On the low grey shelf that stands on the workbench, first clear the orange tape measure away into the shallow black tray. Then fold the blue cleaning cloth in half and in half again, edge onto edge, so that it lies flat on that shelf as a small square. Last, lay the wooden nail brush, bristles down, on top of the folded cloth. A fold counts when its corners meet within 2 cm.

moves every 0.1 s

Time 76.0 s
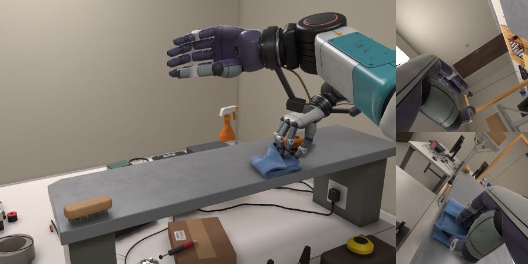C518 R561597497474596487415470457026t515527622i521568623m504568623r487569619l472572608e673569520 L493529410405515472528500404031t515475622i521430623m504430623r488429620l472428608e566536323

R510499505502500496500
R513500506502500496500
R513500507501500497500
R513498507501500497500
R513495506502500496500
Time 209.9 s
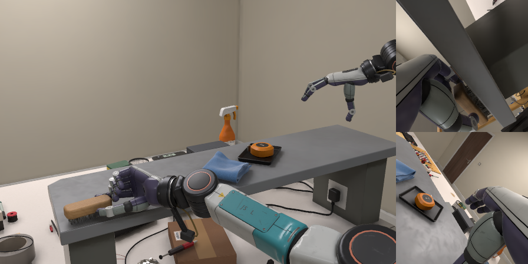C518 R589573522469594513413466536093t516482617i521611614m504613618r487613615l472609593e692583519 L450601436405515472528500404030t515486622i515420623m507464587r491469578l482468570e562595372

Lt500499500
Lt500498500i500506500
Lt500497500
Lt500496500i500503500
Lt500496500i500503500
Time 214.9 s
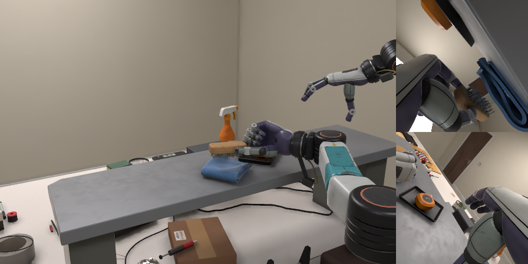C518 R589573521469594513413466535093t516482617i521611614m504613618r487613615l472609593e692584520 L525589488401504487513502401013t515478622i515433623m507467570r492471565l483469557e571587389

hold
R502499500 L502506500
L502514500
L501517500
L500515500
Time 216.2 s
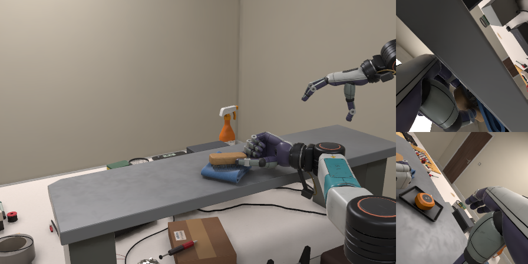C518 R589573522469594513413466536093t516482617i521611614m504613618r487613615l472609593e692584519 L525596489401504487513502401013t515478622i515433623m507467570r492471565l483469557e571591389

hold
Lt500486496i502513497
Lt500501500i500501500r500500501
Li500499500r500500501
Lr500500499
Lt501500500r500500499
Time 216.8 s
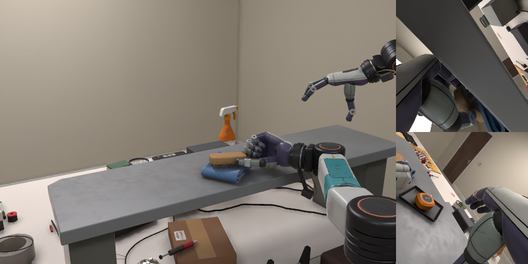C518 R589573522469594513413466536093t516482617i521611614m504613618r487613615l472609593e692584519 L525596489401504487513502401017t514481622i515431623m507467570r492471566l483469557e571591389

Li500499500
Lt501504500i500495500m500500501r499500500
Lt500507499i500489500m500498505r499499504l500501505
Lt500508500i500488500m500499510r500499506l499500509
Lt500509500i500488500m500500509l499500506
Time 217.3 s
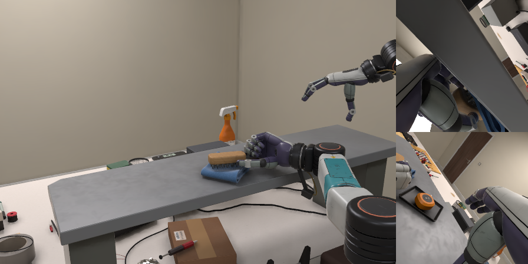C518 R589573522469594513413466536093t516482617i521611614m504613618r487613615l472609593e692584519 L525596489401504487513502401028t515487622i515421623m507466575r492471570l483470561e571591389

Li500491499m499498509r500499503l500499504
Lm499498507r499499503l500499502
Lm499498506l500499502
Lm500499503r500499503l500499502
Lr500499503l500499502
Ll500499502
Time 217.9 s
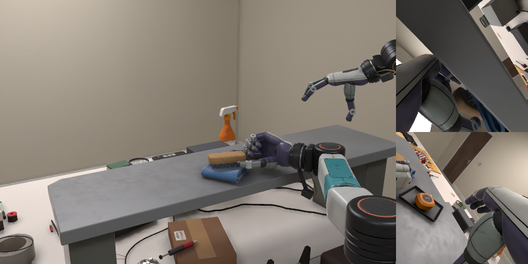C518 R589573522469594513413466536093t516482617i521611614m504613618r487613615l472609593e692584519 L525596489401504487513502401040t515493622i515412622m506464586r491469577l482468567e571591389

Lr500500502l500499504
Lr500500501
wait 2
L500494500
L500484500
L502477499
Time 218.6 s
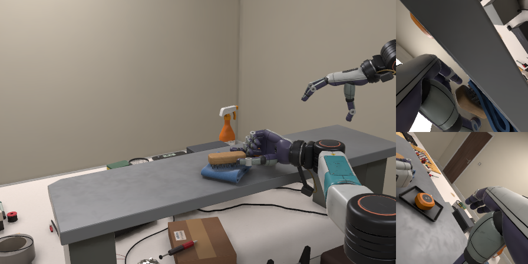C518 R589573522469594513413466536093t516482617i521611614m504613618r487613615l472609593e692584519 L525593489401504487513502401040t515493622i515412622m506464586r491469578l482468570e571590389

L503475499e500485499
L507475497e499484497
L513475494e498486495
L521476491e498483494
R500499499 L530475489e499475493
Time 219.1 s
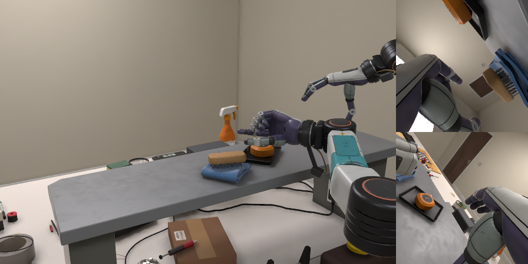C518 R589573522469594513413466536093t516482617i521611614m504613618r487613615l472609593e692583519 L531580486401504487513502401040t515493622i515412622m506464586r491469578l482468570e570581388

L535475487e500472493
L535475486500500500500e502472494
R500499500 L534476486e505469497
L533477487e507471499
L528481490e508472498
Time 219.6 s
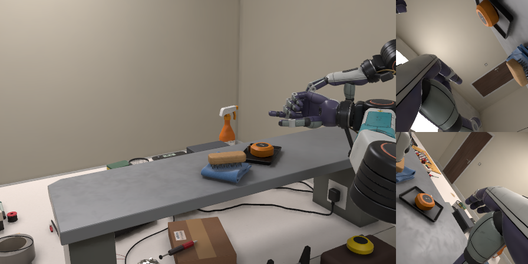C518 R589573521469594513413466536093t516482617i521611614m504613618r487613615l472609593e692583519 L549567479401503488512502401040t515493622i515412622m506464586r491469578l482468570e571565385

L520485493e508476499
L512490495
L506496497
hold
hold
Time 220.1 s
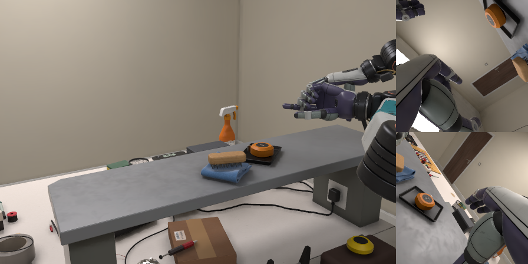C518 R589573522469594513413466536093t516482617i521611614m504613618r487613615l472609593e692583519 L555563477401504487513502401040t515493622i515412622m506464586r491469578l482468570e573559384

hold
hold
hold
hold
hold
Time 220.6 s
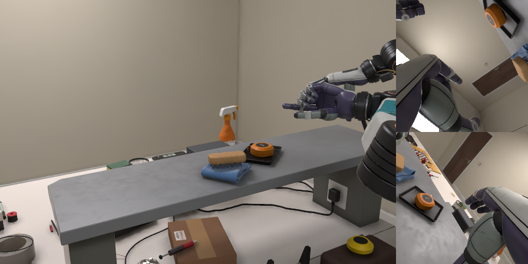C518 R589573522469594513413466536093t516482617i521611614m504613618r487613615l472609593e692583519 L555563477401504487513502401040t515493622i515412622m506464586r491469578l482468570e573559384

hold
hold
hold
hold
hold
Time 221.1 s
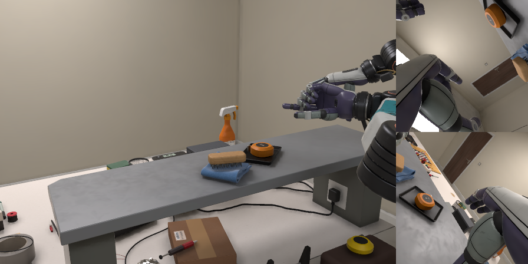C518 R589573522469594513413466536093t516482617i521611614m504613618r487613615l472609593e692583519 L555563477401504487513502401040t515493622i515412622m506464586r491469578l482468570e573559384

hold
hold
hold
hold
hold
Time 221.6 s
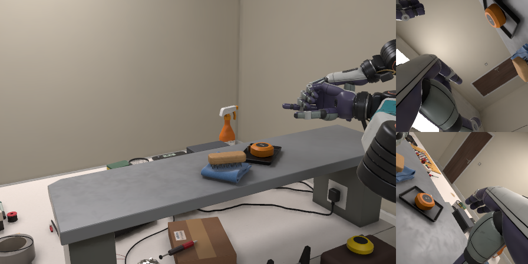C518 R589573522469594513413466536093t516482617i521611614m504613618r487613615l472609593e692583519 L555563477401504487513502401040t515493622i515412622m506464586r491469578l482468570e573559384

done
